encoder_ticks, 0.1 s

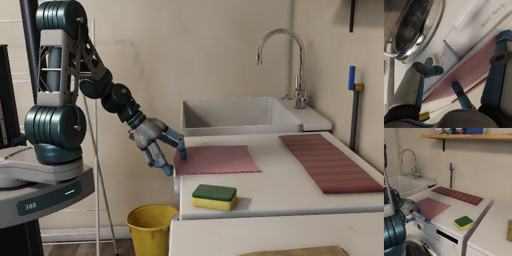R joints -22 -93 9 145 38 10 61, 282 399 5, 47 43 -77, 57 52 64, 35, tips 0 -28 157, 124 0 138, 0 26 157, -124 0 138. Torso joints 518. Camera 1127 -386 430, -67 69 -27, 72 69 -3
1797,986,2148,3701,2485,2157,2740,35,0,-28,157,124,0,138,0,26,157,-124,0,138,518

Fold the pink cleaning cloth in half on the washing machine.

1821,987,2159,3676,2477,2154,2714,27,0,-24,157,124,0,138,0,22,157,-124,0,138,518
